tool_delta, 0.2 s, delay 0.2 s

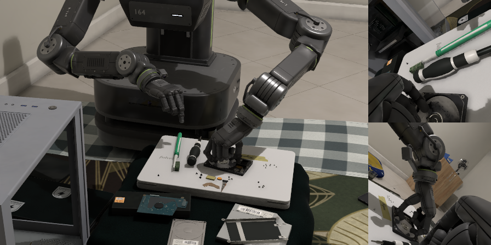R 5 596 1278, 35 85 -39, 57 -52 -63, 0, tips 18 37 67, 15 39 104, 5 36 62, -8 34 56, -19 32 50. L 109 659 1174, 0 100 0, 94 0 34, 15, tips 14 -20 91, 14 -59 91, 6 -36 62, -8 -34 55, -18 -32 50. Camera 891, 1 43 90, 100 -2 0

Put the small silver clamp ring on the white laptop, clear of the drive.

R500500500t500500500i500501500m500500501r500500500l500500500 L501499503500500500501t501501501i500500500m500500500r500500500l500500500
